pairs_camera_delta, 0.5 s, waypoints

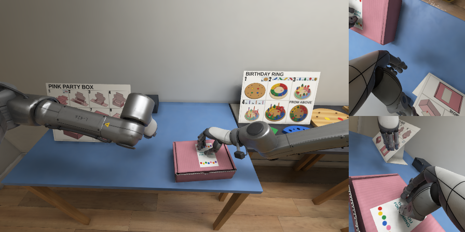R 126 143 630, -30 70 65, -66 -64 39, 13, tips 16 36 135, 25 65 135, 7 65 136, -11 65 132. L -161 49 615, -63 -2 78, -66 -52 -54, 104, tips 9 10 133, 25 -113 134, 7 -112 135, -11 -113 131. Base. Head 0 41. Camera 1426, 0 -75 -66

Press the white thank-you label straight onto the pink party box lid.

R: position x=+1 y=+5 z=+2 rotation rx=+0.2 ry=+0.1 rz=+0.2 grip=+1 thumb thumb_x=+0 thumb_y=+0 thumb_z=+0 index index_x=+0 index_y=+0 index_z=+0 middle middle_x=+0 middle_y=+0 middle_z=+0 | L: position x=+1 y=+0 z=-1 rotation rx=+0.2 ry=+0.1 rz=+0.3 thumb thumb_x=+0 thumb_y=+0 thumb_z=+0 index index_x=+0 index_y=+0 index_z=+0 middle middle_x=+0 middle_y=+0 middle_z=+0 ring ring_x=+0 ring_y=+0 ring_z=+0 | base forward=-1 left=+0 turn_left=-0.1
